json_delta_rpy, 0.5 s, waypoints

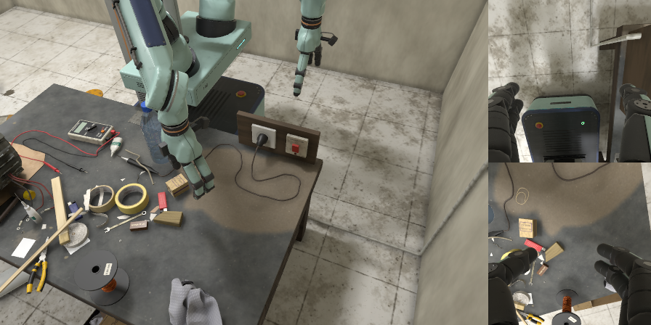R 387 -620 604, 0 1 -100, 90 -43 -1, 94, tips 0 -63 177, 15 53 178, -15 53 178. L 527 -76 596, 0 0 -100, 0 -100 0, 152, tips 0 92 177, 15 -91 178, -15 -91 178. Camera 776 -1068 1305, -30 59 -75, 91 41 -4

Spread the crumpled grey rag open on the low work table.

{"right": {"position": {"x": 28.8, "y": -77.7, "z": -27.5}, "rotation": {"roll": 0.6, "pitch": -2.7, "yaw": -53.7}, "grip": 0.40, "thumb": {"thumb_x": 0.0, "thumb_y": 18.0, "thumb_z": 0.1}, "index": {"index_x": 0.0, "index_y": -15.4, "index_z": 0.1}, "middle": {"middle_x": 0.0, "middle_y": -15.4, "middle_z": 0.1}}, "left": {"position": {"x": 0.1, "y": 0.0, "z": -0.2}, "rotation": {"roll": 0.0, "pitch": 0.1, "yaw": 0.0}}}
